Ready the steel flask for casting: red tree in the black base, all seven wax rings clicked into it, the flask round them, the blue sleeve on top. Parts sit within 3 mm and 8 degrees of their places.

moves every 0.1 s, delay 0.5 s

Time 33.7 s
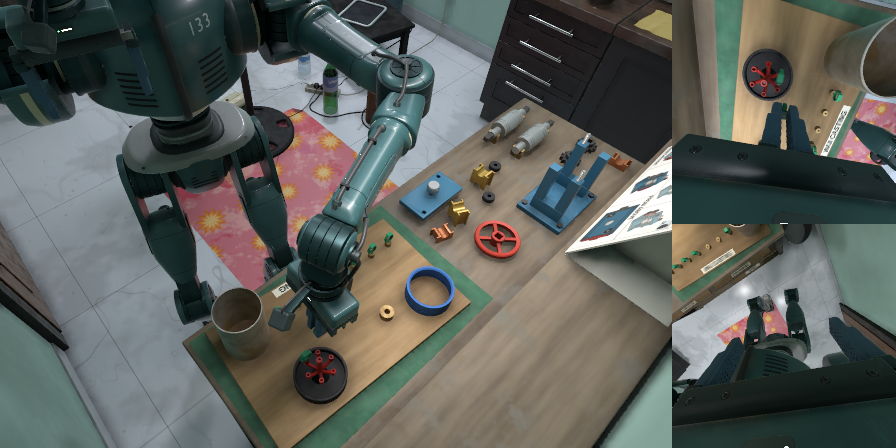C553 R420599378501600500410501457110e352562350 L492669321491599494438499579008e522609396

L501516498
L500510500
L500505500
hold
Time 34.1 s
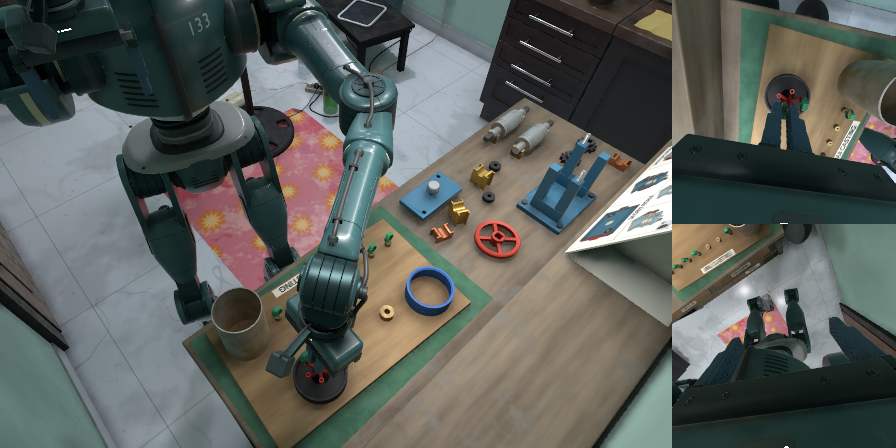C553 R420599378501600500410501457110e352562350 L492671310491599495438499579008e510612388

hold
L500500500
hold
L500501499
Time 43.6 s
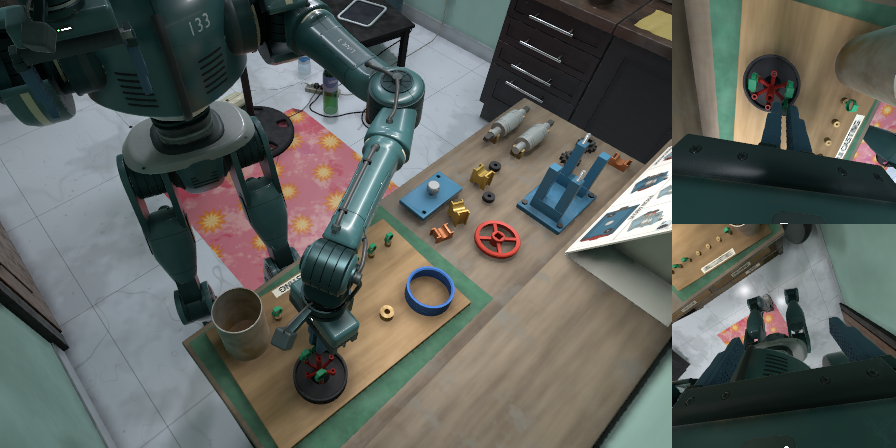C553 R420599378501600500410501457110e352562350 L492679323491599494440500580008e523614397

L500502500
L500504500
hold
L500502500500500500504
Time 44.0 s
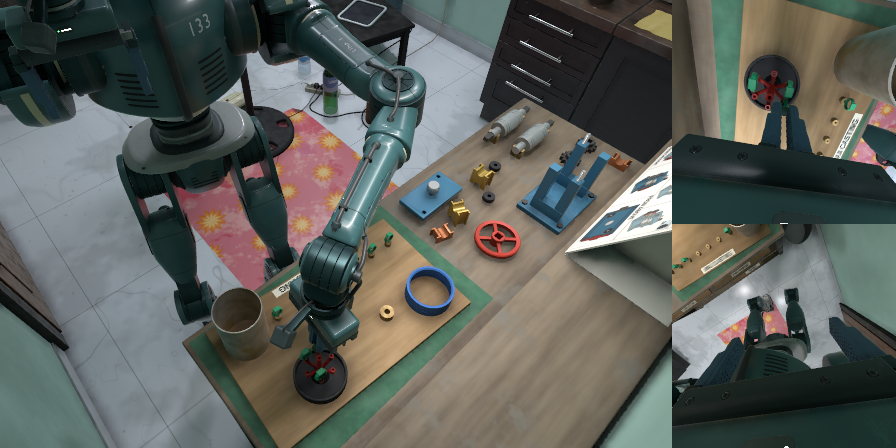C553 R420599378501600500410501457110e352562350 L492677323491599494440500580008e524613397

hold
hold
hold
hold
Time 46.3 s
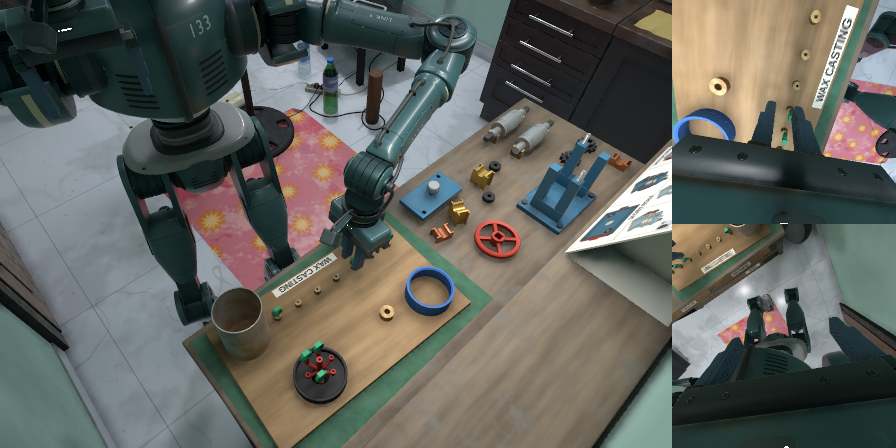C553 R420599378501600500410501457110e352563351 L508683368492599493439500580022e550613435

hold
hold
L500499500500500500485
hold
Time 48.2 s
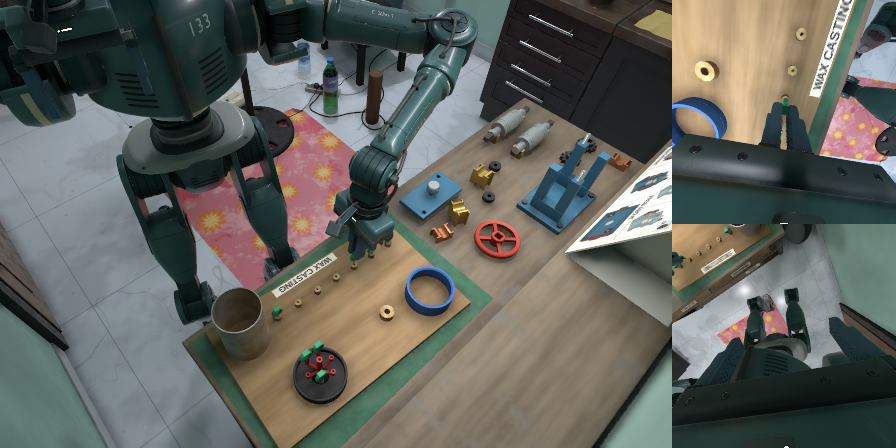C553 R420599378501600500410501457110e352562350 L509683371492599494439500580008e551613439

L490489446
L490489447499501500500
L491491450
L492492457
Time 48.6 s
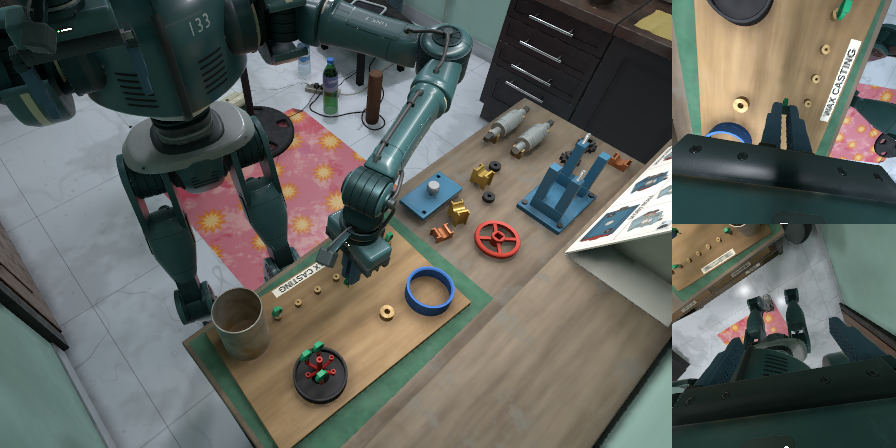C553 R420599378501600500410501457110e352562350 L505677349491599494439499580008e543610419

L493494464
L496502475
L498510484
R500500500 L500513492
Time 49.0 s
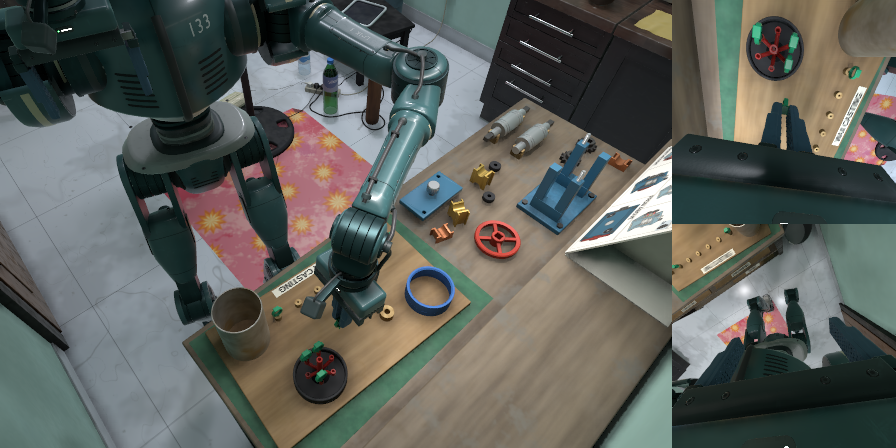C553 R420599378501600500410501457110e352562351 L501672327491599494440499580008e529610402

L500510497
L500505500
hold
hold
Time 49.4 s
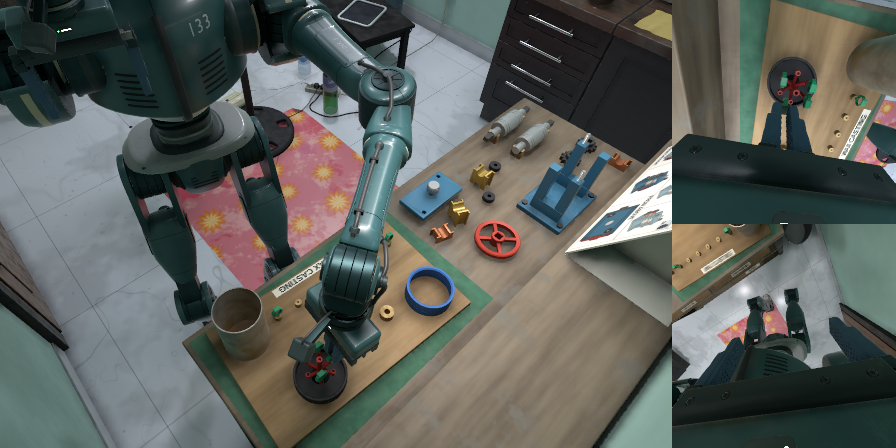C553 R420599378501600500410501457110e352562351 L499673315491599494440499580008e518612393

hold
L502501499
L503502499
L502504500
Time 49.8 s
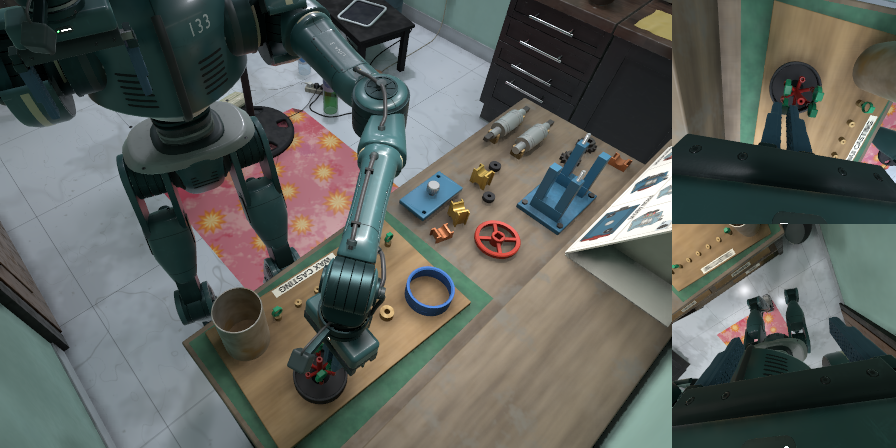C553 R420599378501600500410501457110e352562350 L498675315491599494440500580008e517613392

L500505500
L500505500
L500505500
L500506500
L500506500
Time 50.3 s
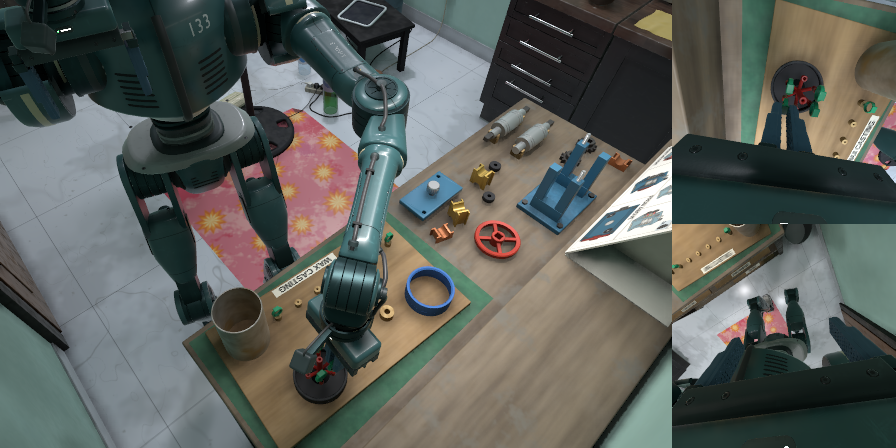C553 R420599378501600500410501457110e352562350 L499676314491599494440500580008e517614392

L500505500
L500505500
L499503500
L499500501e500496499
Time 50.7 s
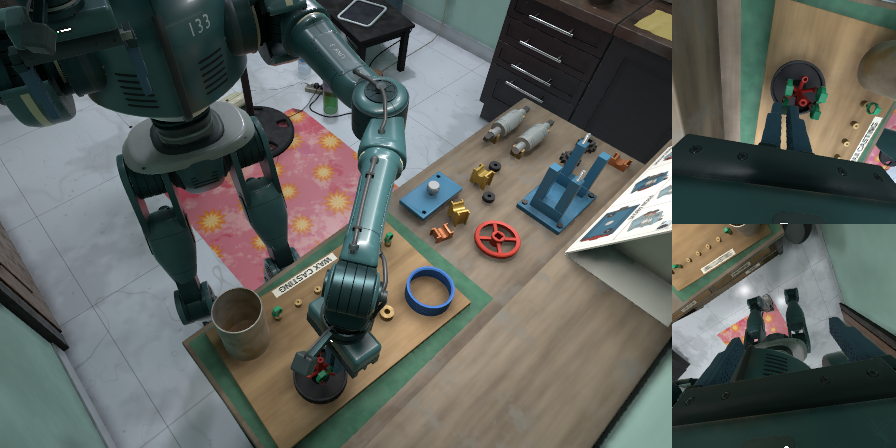C553 R420599378501600500410501457110e352562350 L499678314491599494440500580008e517615392

L499497501
L500495500
L500496500
hold
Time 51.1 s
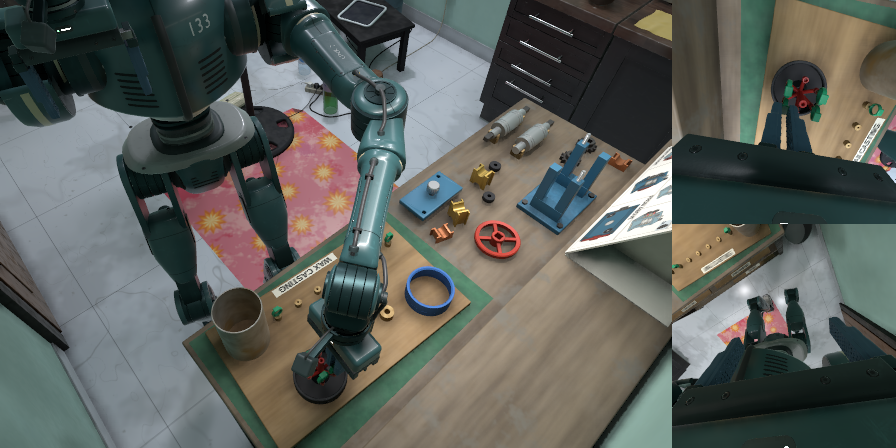C553 R420599378501600500410501457110e352562350 L499679314491599493440500580008e516616392

hold
hold
L500501500
L500503500
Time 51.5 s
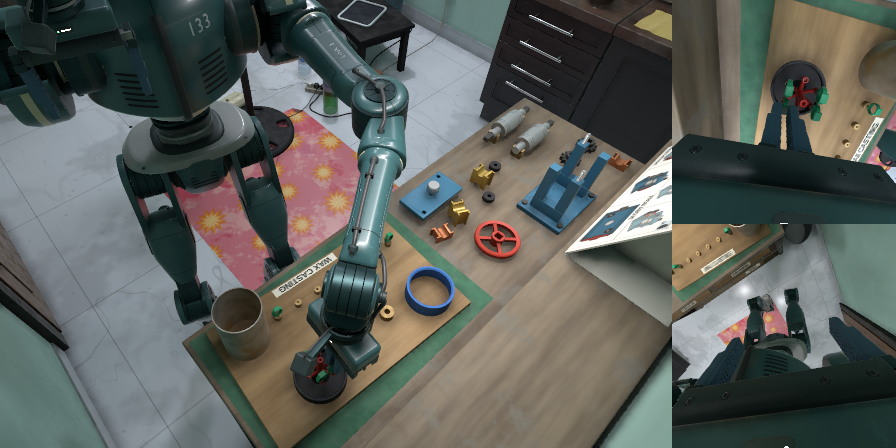C553 R420599378501600500410501457110e352562350 L499678314491599494440500580008e517614392

hold
L500502500500500500504
hold
hold
hold
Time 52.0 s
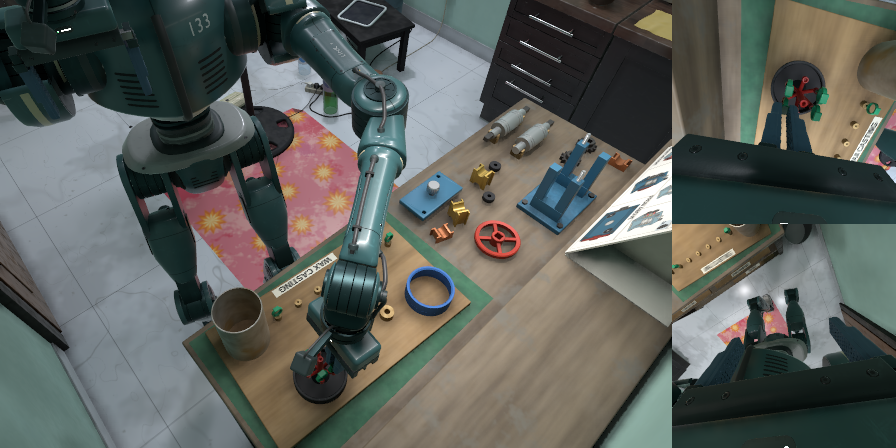C553 R420599378501600500410501457110e352562350 L499678314491599494440500580008e516614392

L501493501
L502488504500500500510
L504491513
L507498524
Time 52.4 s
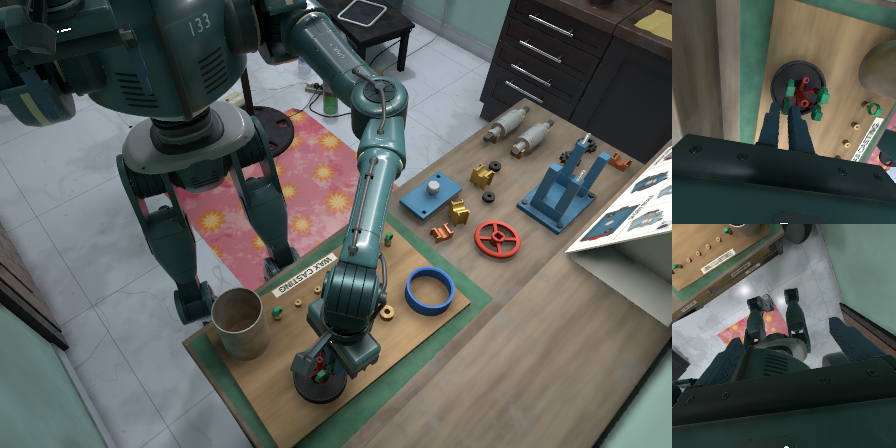C553 R420599378501600500410501457110e352562350 L499678314491599494440500580012e516614392

L511503538
L514506549e542496538
L515508554
L515508555
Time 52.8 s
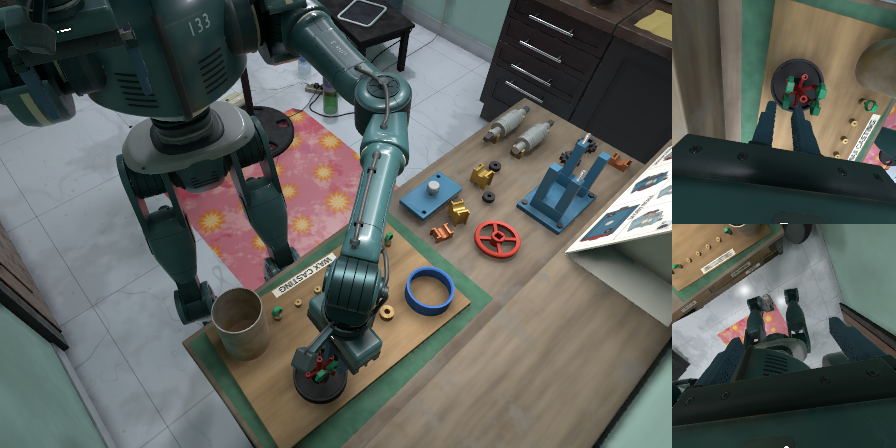C553 R420599378501600501410501457110e352562350 L500675317491599494440500580022e520613394

L515508555
L516509556501499500500
L516509556e523499549
L516509555e519497549
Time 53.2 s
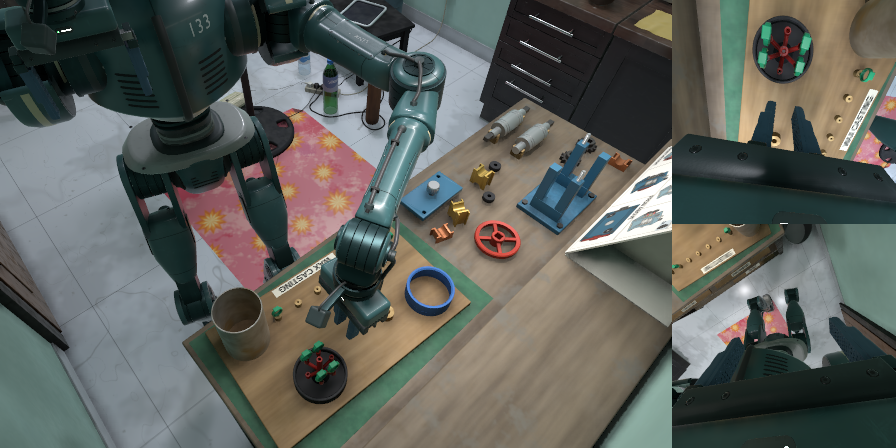C553 R420599378501600501410501457110e352563351 L505677335492599493440501580022e536612409

L515508550
L512509543
L509513530
L506518519
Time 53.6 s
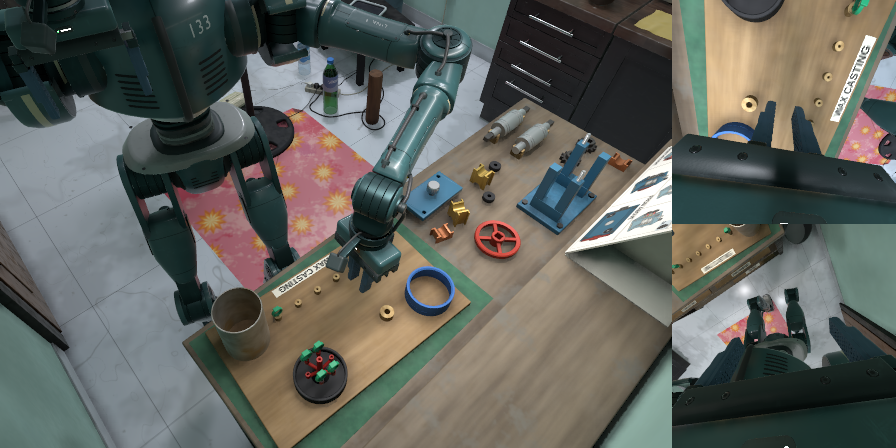C553 R420599378501600501410501457110e352563351 L511680356492599493439501580022e546612424

L503517509
L501512502
L500506500
hold
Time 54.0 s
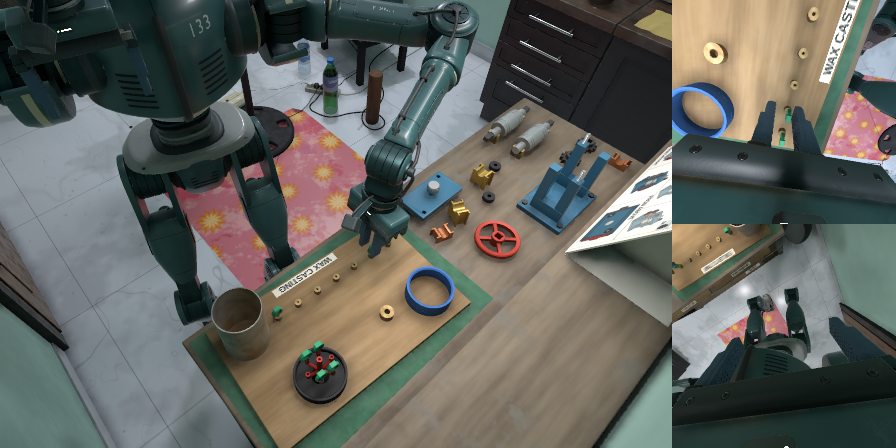C553 R420599378501600501410501457110e352562351 L516685376492599493439500579022e552612447

hold
hold
L500500499500500500485
hold
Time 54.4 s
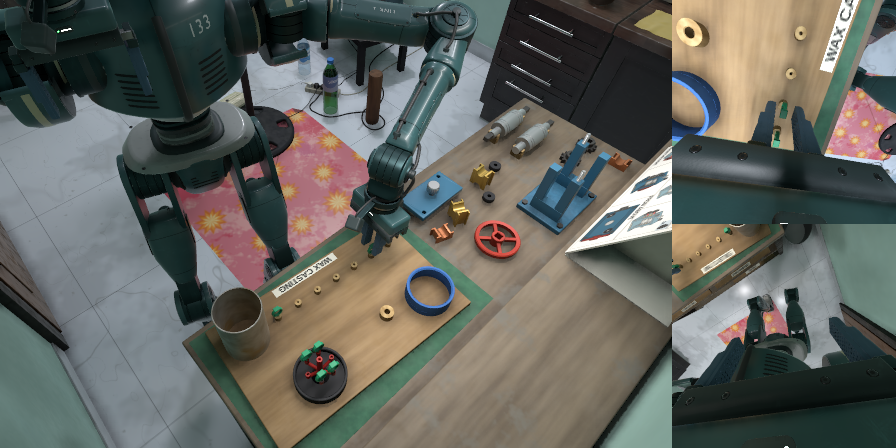C553 R420599378501600501410501457110e352562351 L517690379492599494439500580022e552614448

hold
hold
hold
hold
hold
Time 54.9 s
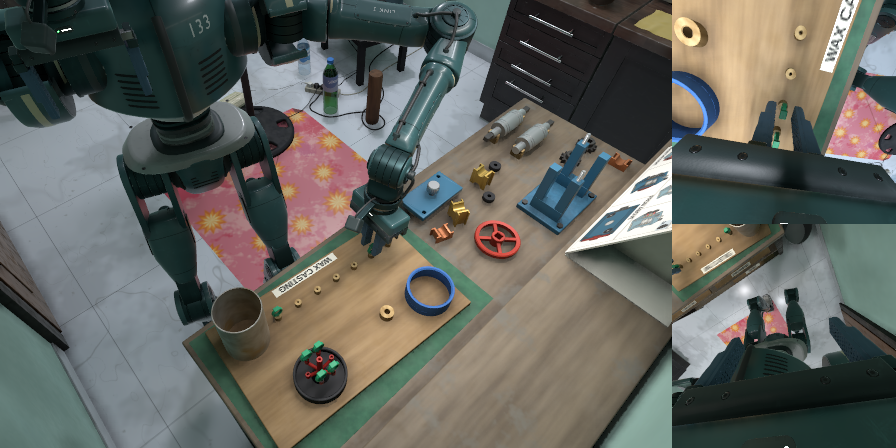C553 R420599378501600500410501457110e352562351 L517690379492599494439500580012e552614448

hold
L500492500
L499483499
L497477492
L493476482
L486479468
L480483456e489493454
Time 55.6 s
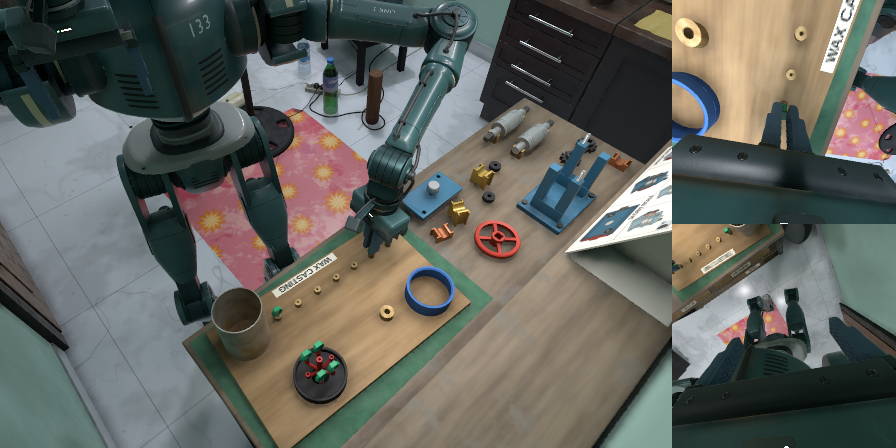C553 R420599378501600500410501457110e352562351 L517689378492599494439500580008e552614448

L477486450e484493448
L477485450e480494450
L476485450e477497452
L476485450e473495454
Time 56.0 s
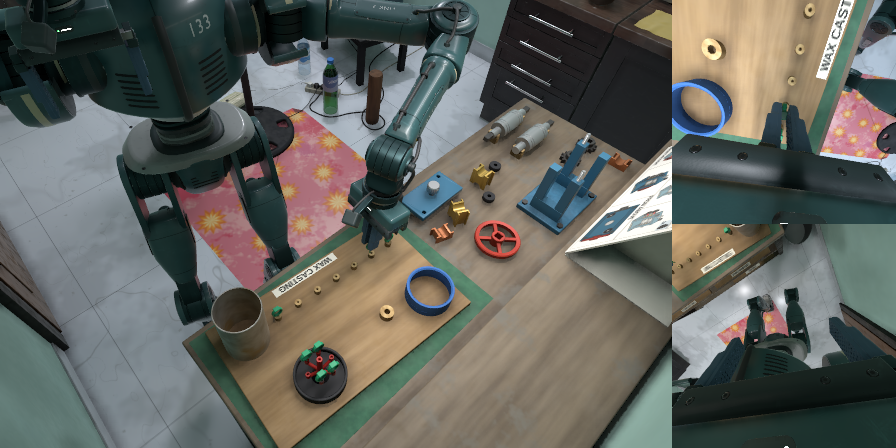C553 R420599378501600500410501457110e352562351 L515681373492599494439500580008e552612446

L476486449
L477486448
L477488449
L477491451
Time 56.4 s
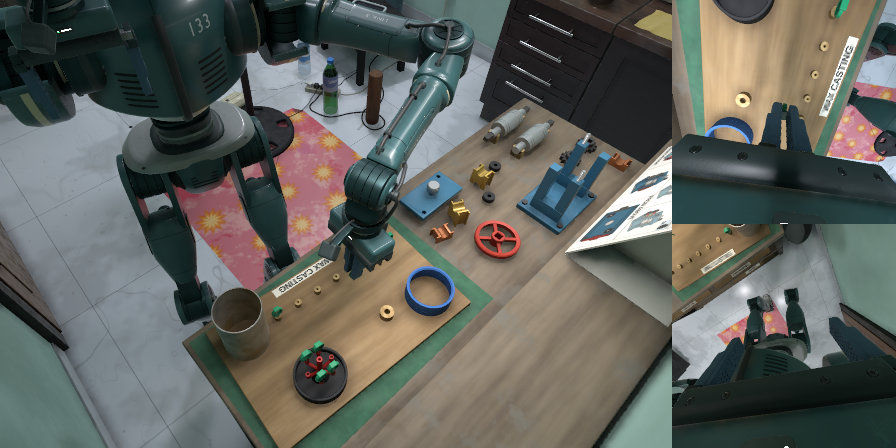C553 R420599378501600500410501457110e352562350 L506674353492599494439500580008e546609425

L480500458
L484509466
L491517478
L496521488
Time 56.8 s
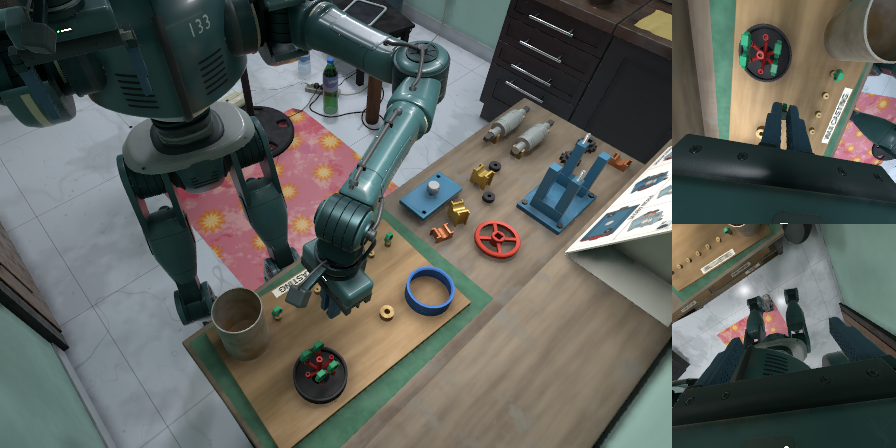C553 R420599378501600500410501457110e352562351 L495667328491599494439499580008e528608401

L500519495e493507496
L500513498
hold
L500502500
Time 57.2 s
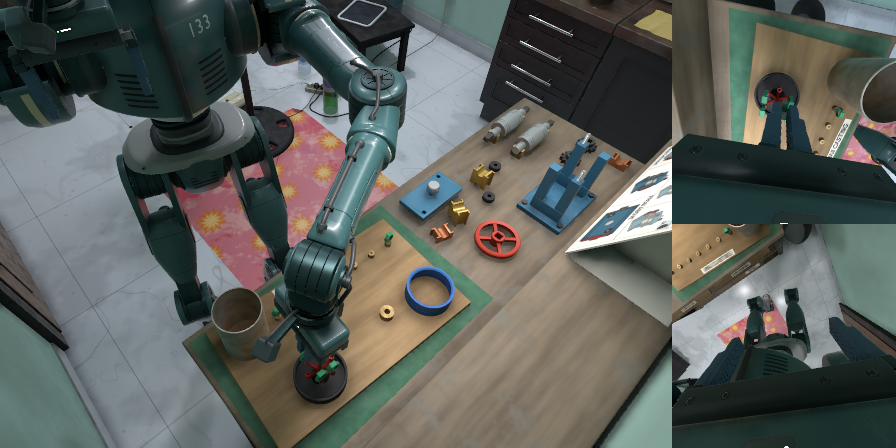C553 R420599378501600500410501457110e352562351 L488669314491599494439499580008e515609391

hold
hold
L500501500
L500502499
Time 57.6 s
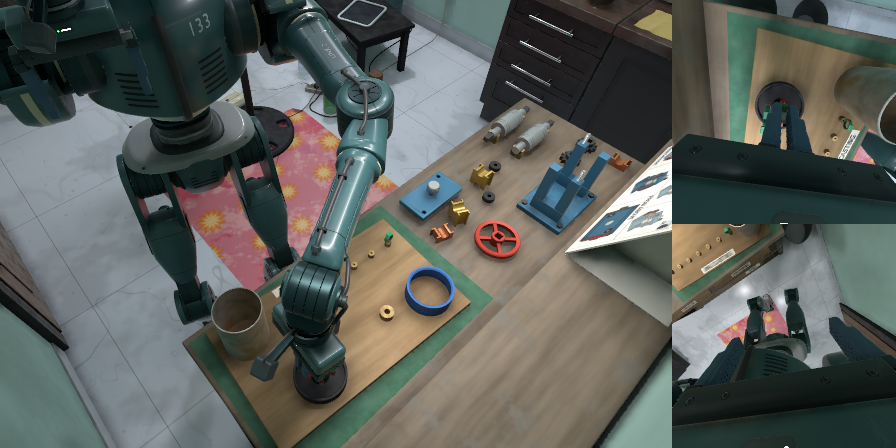C553 R420599378501600500410501457110e352562350 L487675312492599494439500580008e511613389

L500504499
L499504500
L500505500
L500506500
L501506500
L501506500
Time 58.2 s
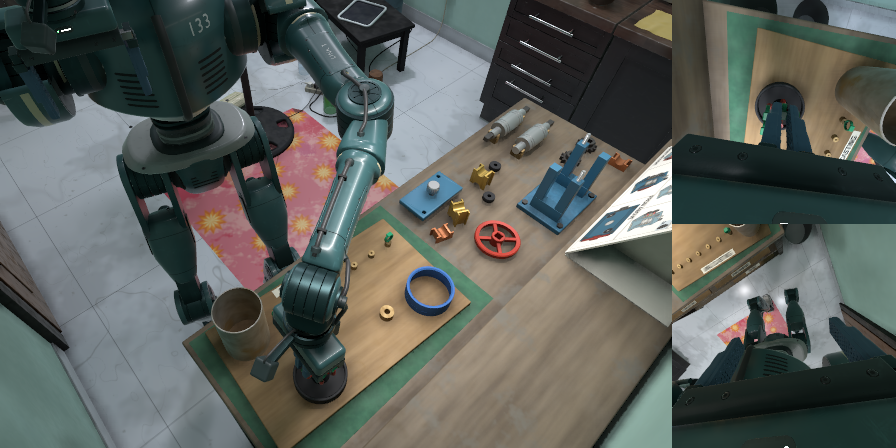C553 R420599378501600500410501457110e352562350 L487676312492599494439500580008e511613389

L501505500
L501505500
L501503500
L501500501
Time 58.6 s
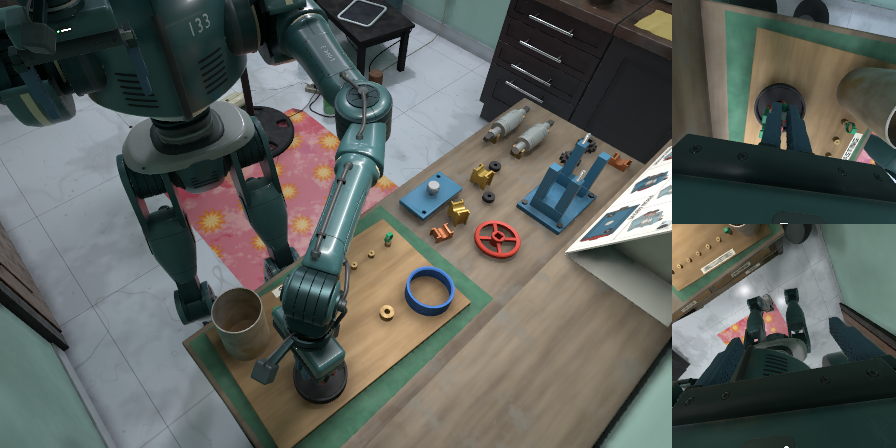C553 R420599378501600500410501457110e352562350 L487678312492599494439500580008e510614388

L501497501
L501495500
hold
hold
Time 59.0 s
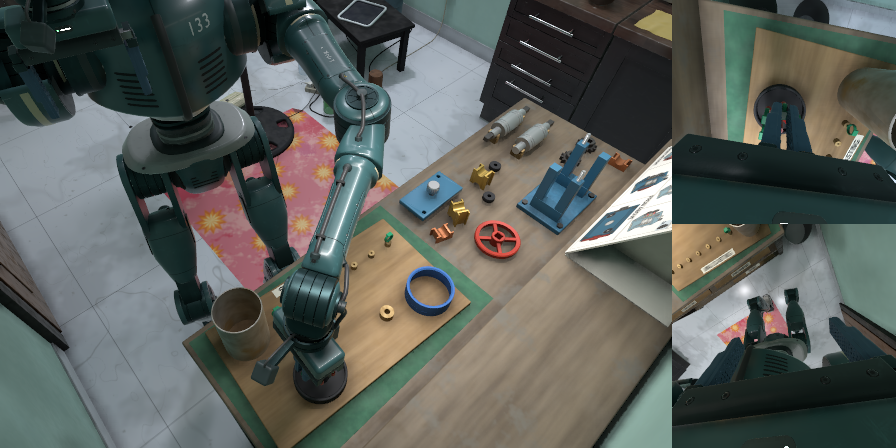C553 R420599378501600500410501457110e352562350 L487679312492599493439500580008e510615388

hold
L500502500
L500504500
hold
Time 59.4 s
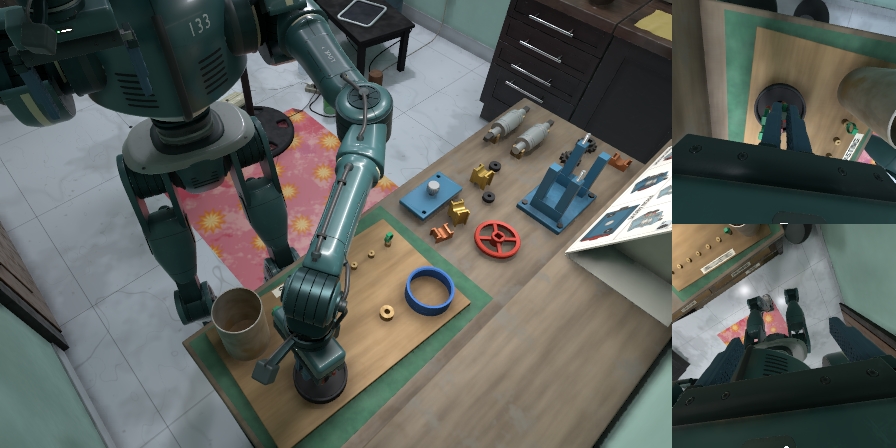C553 R420599378501600501410501457110e352562350 L487678312492599494439500580008e510614389

L500502500500500500504
hold
hold
hold
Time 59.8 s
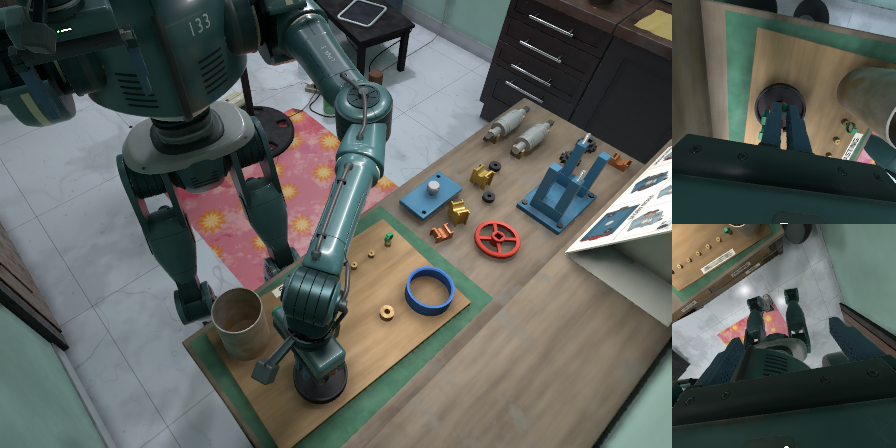C553 R420599378501600500410501457110e352562350 L487678312492599494439500580008e510614388

L501493501
L500488502500500500510
L497488509
L492493519500500501500
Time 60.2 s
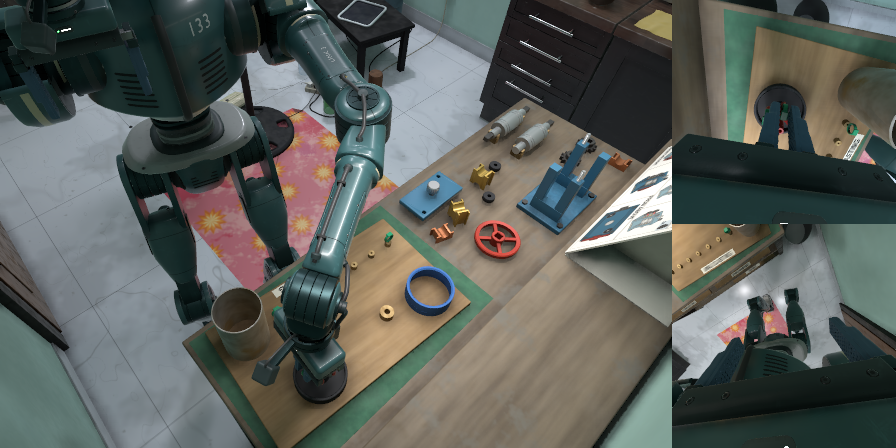C553 R420599378501600500410501457110e352562350 L487679312492599494439500580012e510615388

L487498530499500502500e528493516
L482504539
L480511545499500502500
L480517545499500502500
L483518541499500502500e519506517
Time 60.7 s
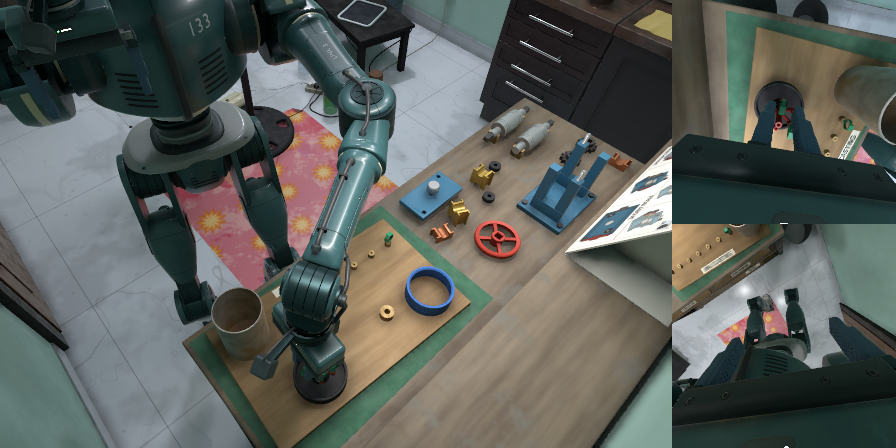C553 R420599378501600501410501457110e352562350 L487675314492599494439500580022e512613390

L485518535500500502500e512505511
L489520524
L494522513
L497518505
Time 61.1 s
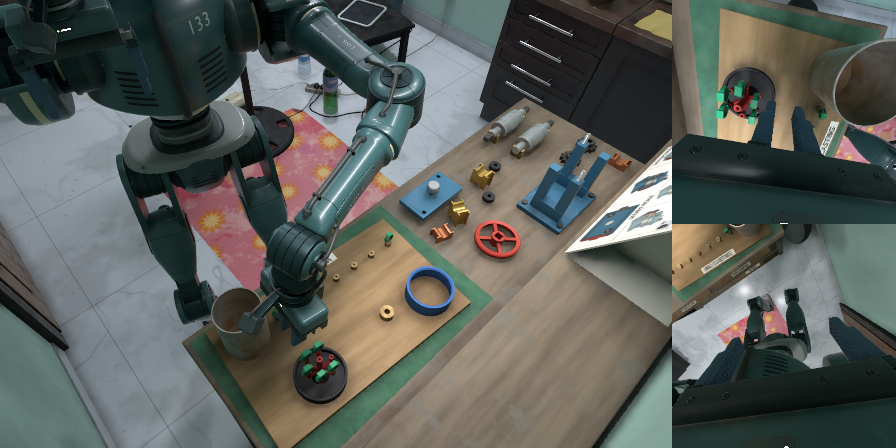C553 R420599378501600501410501457110e352562350 L479677331489599491439500579022e527613400

L500512502
L500506500
hold
hold
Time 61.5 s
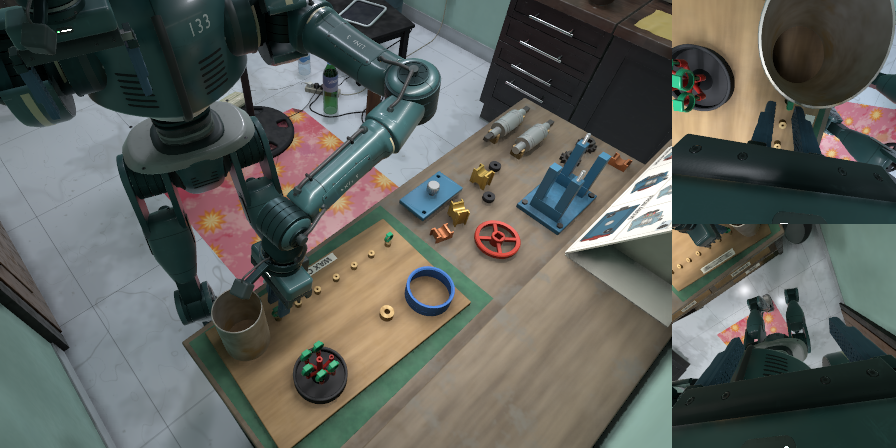C553 R420599378501600501410501457110e352562350 L474684343488599490439500579022e530615403

hold
L500499500500500500485
hold
hold
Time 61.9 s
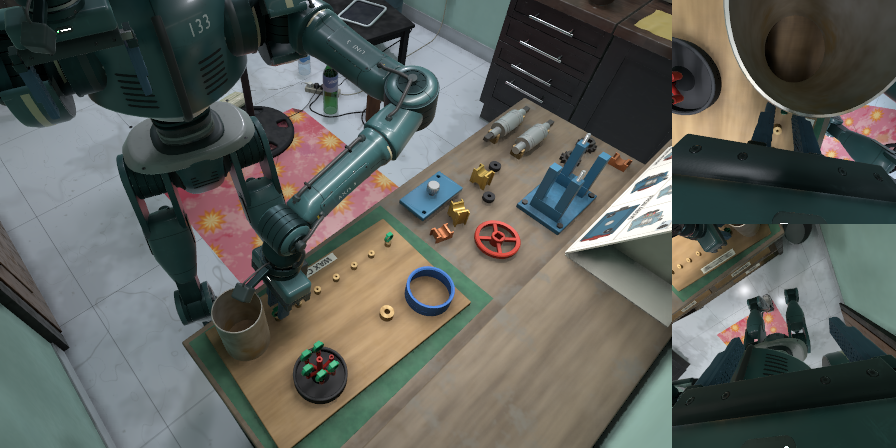C553 R420599378501600500410501457110e352562351 L473690345487599491439500579022e530618403

hold
hold
hold
hold
hold
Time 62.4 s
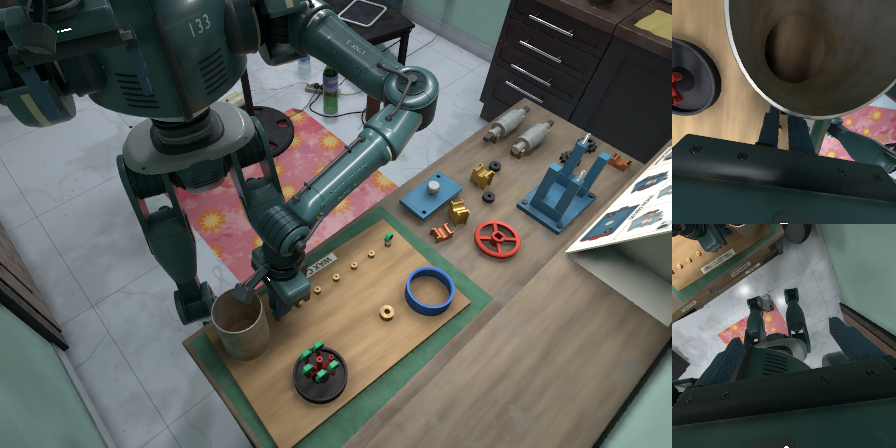C553 R420599378501600500410501457110e352562351 L473690345487599491439500579009e530618403

L500493500
L501485499
L505476495
L511471490
L522470480
L530473473e499486498
L532474469e497487497
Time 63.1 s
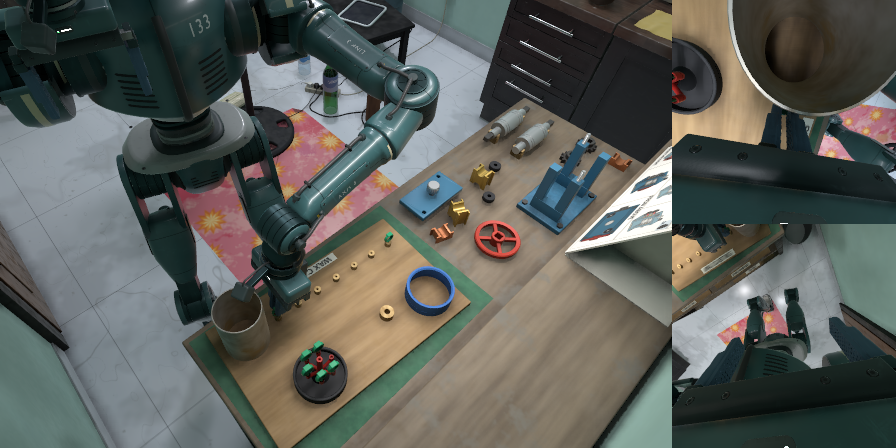C553 R420599378501600500410501457110e352562350 L473687344487599491439499579008e531616403

L530476471e494490494
L525481475e494494495
L522487479e493495494
L520499481
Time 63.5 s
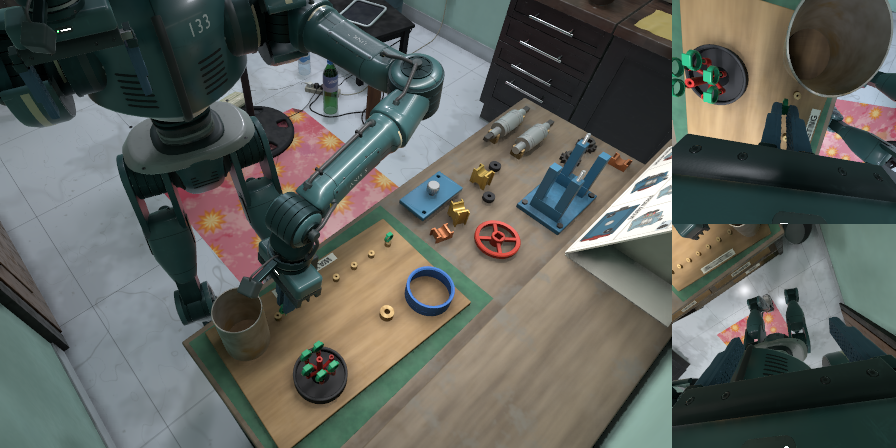C553 R420599378501600500410501457110e352562351 L481675337487599491439499579008e531611404

L517509484
L512517489
L507520494
L503518497
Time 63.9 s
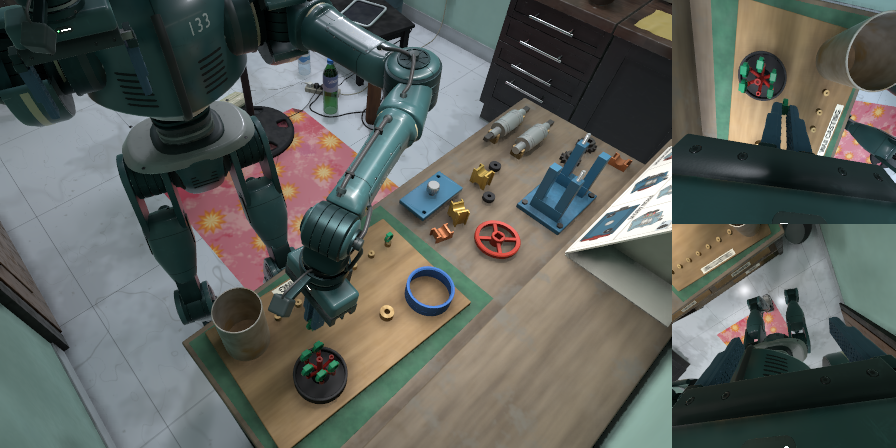C553 R420599378501600500410501457110e352562350 L492667327487599491439499580008e529608402

L501511499
L500505500
L500502500
hold
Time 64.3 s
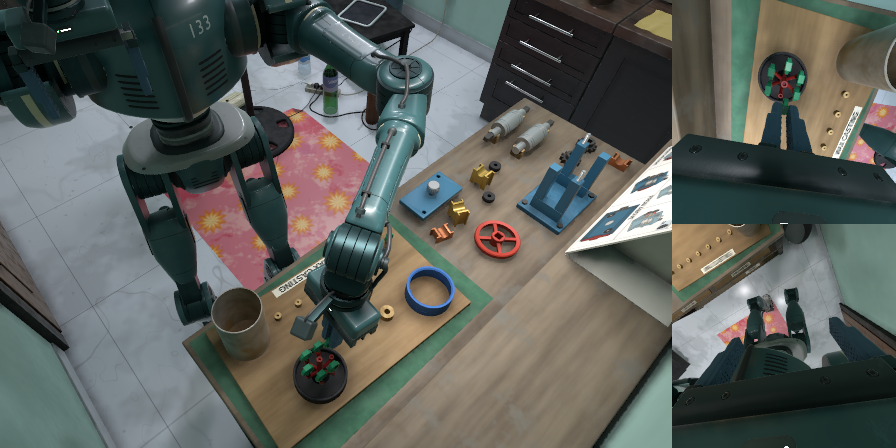C553 R420599378501600500410501457110e352563351 L498671321487599491439499580008e526610399

hold
L500500499
L500502499
L500503499
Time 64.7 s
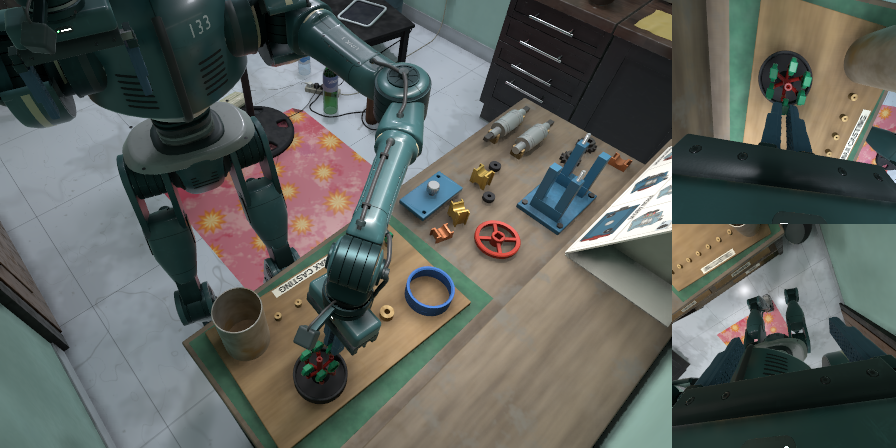C553 R420599378501600500410501457110e352563351 L498675321487599491439499580008e526613398

L500504499
L500504500
L499506500
L499506500
L499506500
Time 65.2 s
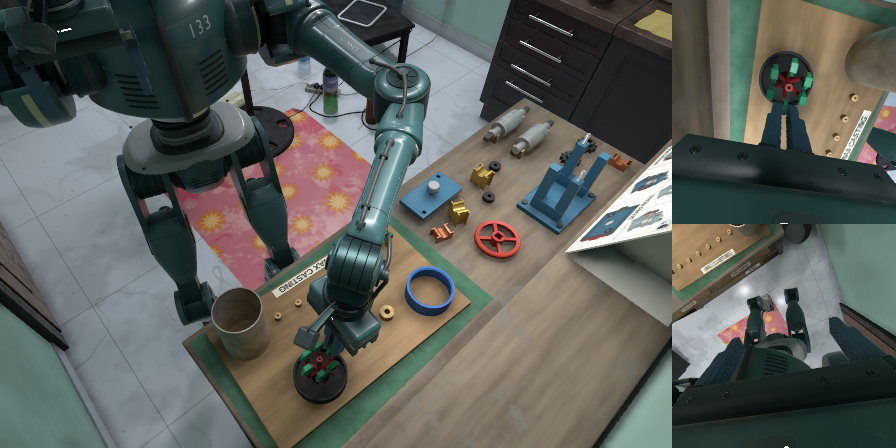C553 R420599378501600500410501457110e352563351 L498676321487599491439499579008e525613398

L500506500
hold
L499503500
L499500500500500500500
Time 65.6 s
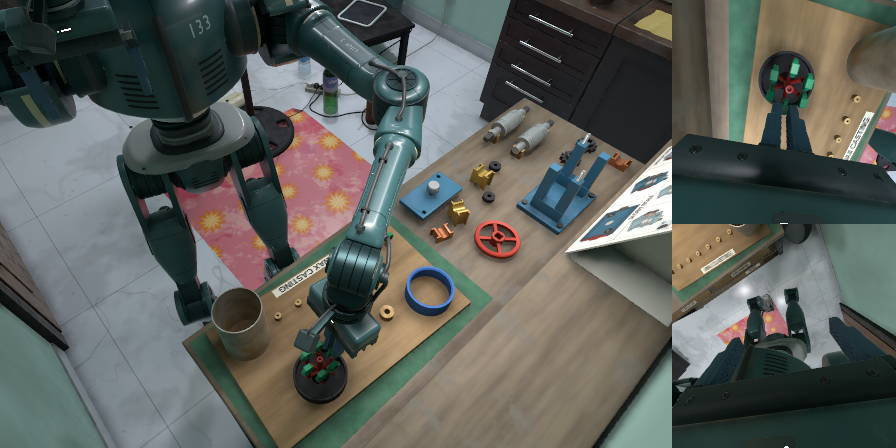C553 R420599378501600500410501457110e352563351 L498678320487599491439500579008e525614398

L499498500
L499496500
L500496500
hold
